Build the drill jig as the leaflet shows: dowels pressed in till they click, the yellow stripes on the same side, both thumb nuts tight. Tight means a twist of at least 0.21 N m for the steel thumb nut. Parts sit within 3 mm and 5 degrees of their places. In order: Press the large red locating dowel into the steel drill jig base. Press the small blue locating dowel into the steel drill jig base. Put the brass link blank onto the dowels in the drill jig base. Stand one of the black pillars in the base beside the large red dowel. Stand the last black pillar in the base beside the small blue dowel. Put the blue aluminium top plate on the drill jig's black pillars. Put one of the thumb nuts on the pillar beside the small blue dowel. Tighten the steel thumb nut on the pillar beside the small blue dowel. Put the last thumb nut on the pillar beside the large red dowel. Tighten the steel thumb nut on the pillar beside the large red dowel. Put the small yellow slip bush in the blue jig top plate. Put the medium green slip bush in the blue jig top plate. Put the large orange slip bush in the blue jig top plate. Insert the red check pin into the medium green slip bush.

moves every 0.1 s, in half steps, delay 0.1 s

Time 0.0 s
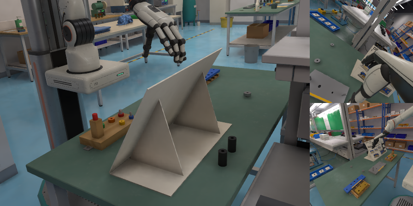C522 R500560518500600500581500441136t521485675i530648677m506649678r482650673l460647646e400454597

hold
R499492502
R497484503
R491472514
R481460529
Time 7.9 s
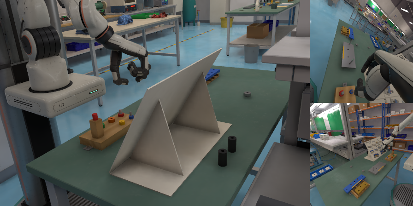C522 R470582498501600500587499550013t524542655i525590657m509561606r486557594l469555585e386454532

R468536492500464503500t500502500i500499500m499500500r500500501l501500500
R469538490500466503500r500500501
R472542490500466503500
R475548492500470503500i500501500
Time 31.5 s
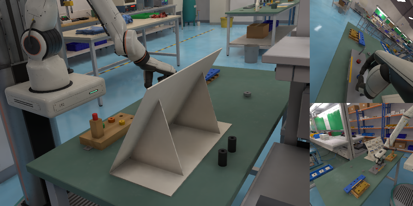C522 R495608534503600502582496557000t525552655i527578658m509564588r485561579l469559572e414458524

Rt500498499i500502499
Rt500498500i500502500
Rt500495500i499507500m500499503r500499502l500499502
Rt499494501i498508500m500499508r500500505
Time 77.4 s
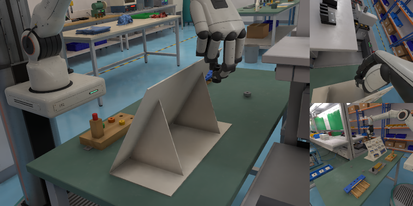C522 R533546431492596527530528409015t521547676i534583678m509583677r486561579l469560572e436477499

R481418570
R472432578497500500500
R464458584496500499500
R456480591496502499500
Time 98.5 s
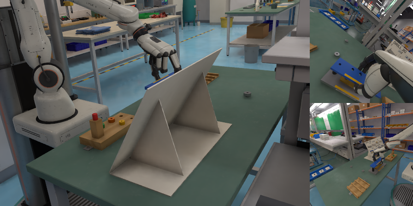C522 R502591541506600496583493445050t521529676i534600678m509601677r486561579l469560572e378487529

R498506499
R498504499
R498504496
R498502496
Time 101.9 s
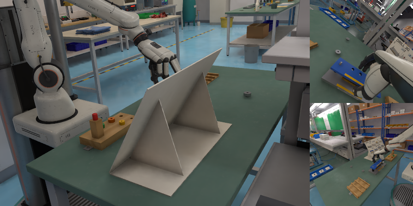C522 R502596541506600496583493445069t521522676i534612678m509611678r486558590l469557580e380486530

R503468500t500506500i500494500m500494500r500499504l501499504
R510454503t500512500i500488500m500489500r500499503
R531452513500494500500t500512500i500487499m500488500
R559462526502484501500t500510500i500494499m500495500
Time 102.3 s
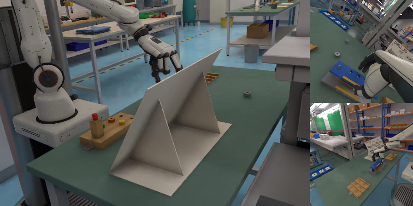C522 R504588542506600496583493445052t521530676i534603678m509603678r486557594l469556584e380486530

R581478534502476504500t500502500i500495500m500495500
R593490538502472504500t500502500
R592504540502472501500i500499500m500498500
R592516540502470501500t501510498i499496499m499495498r500501497l501500498
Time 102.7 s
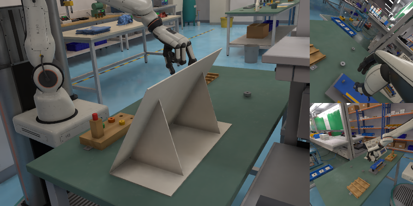C522 R522585550503600498592497461040t521535677i534596678m509596678r486557594l469556584e396487534

R589532537502470501500t500501500i500499500m500499500r500500501l501500500
R580550532503470500500t501505499i500496499m500497499r500500499l501500499
R559562526503474500500t500496501i500502500m500502501r500500501l500500501
R534564512501482498500l500500501
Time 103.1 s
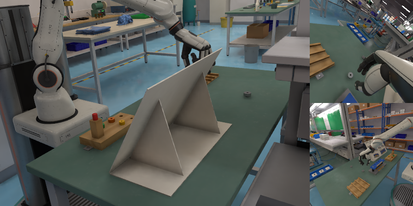C522 R541594558499600498599500483032t522541676i534593677m509594677r486557593l470556583e415491538

R516554506503490497500r500500501
R504536501
R498520499501498496500
hold
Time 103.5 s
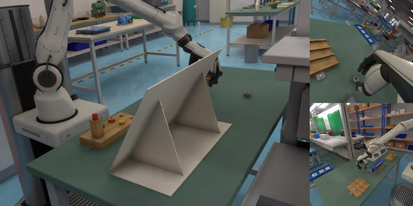C522 R545604560499600499599501490037t521537676i533596678m509595678r486557594l470556584e420493539

R497500500501500498500
hold
hold
R497506500
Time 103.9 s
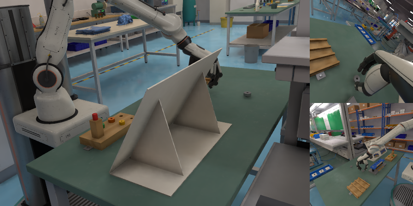C522 R545605560500600499600500490037t521537676i533596678m509595678r486557594l470556584e420493539

R496514502
R497520500
R497520500
R498516499
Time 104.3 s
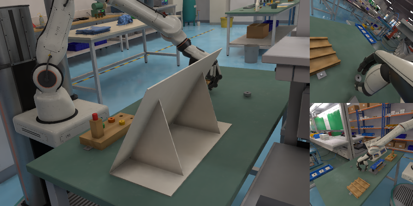C522 R544608560500600499600500490037t521537676i533596678m509596678r486557594l470556584e422494539

R498508499
hold
hold
hold
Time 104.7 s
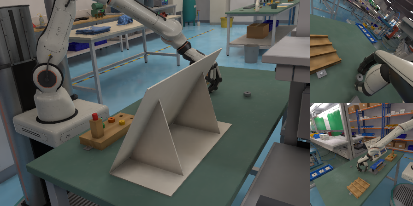C522 R544610560500600500600500490037t521537676i533596678m509595678r486557594l470556584e422494539

Rt500505500i500497500m500495500
hold
Rt500505500i500497500m500495500
Rt500504500i500497500m500495500
Rt500504500i500497500m500495500
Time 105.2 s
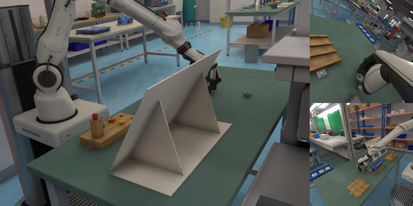C522 R544610560500600499600500490027t522543677i533592678m509589678r486557594l470556584e422494539

Rt500504500i500497500m500495500
Rt500499500i500497501m500500499
Ri500497501
Ri500495500m500501499
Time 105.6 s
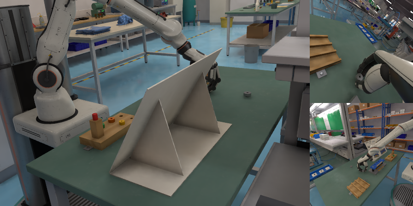C522 R544610560500600499600500490025t522542677i533588679m509588678r486557594l470556584e422494539

Ri500493499
Rt500502499i500498499
Rt500507498i500498499m500498499r500500499l500500499
Rt501511498i499498499m500497499r500500496l501500496
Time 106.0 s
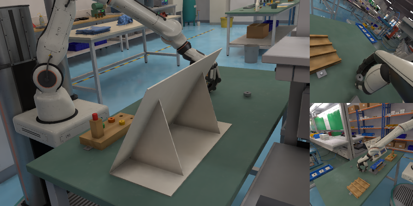C522 R544610560500600499600500490023t521543676i534586678m509588677r486557594l470556584e422494539

Ri499496499m500497499
Ri499495498m500496499r500500496l501501496
Rt501509498i499494498r500500496l501501496
Ri499493498r500500496
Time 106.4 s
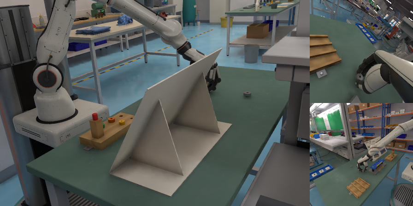C522 R544610560500600499600500490021t521545677i534586678m509588677r486557588l470557579e422494539

Rm500496499r500501496l500501497
Rt501510498r500501496l500501497
hold
R497492500t502510497r499501496l500501497
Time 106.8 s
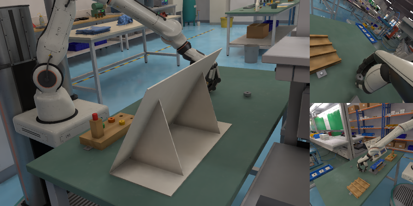C522 R544610560500600499600500490021t521545677i534585678m509587677r486558583l470558575e422494539

R497482500
R493466496500498500500
R482448488500494500500r500502498l500501499
R467436478500486500500t501511497m500495498
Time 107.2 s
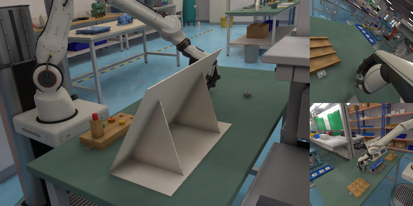C522 R542602558500600499600500494020t522545676i534586678m509587678r486559580l469559573e418492538

R455436470502478501500t502512497i499493498r500502499
R448442465502472501500t502514496i499492497m499494497
R444450461502470501500
R442458460502472501500i498492498
